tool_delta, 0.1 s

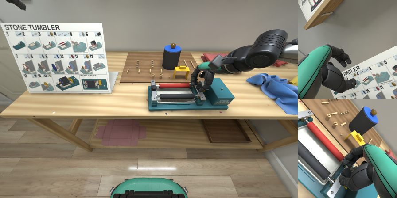R 215 292 324, -1 100 0, -30 0 96, 30, tips 15 24 125, 24 69 126, 6 69 126, -10 40 66, -21 39 59. L -335 20 373, -9 87 48, 15 49 -86, 38, tips 15 -20 125, 24 -73 125, 6 -73 125, -10 -40 66, -21 -39 59. Base. Head 0 34. Camera 373, 0 76 65, 100 0 0

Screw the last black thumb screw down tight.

R492499503501500500489t500505500i500494500m500494500r500500500l500500500 L501500500500500500499t500500500i500500500m500500500r500500500l500500500
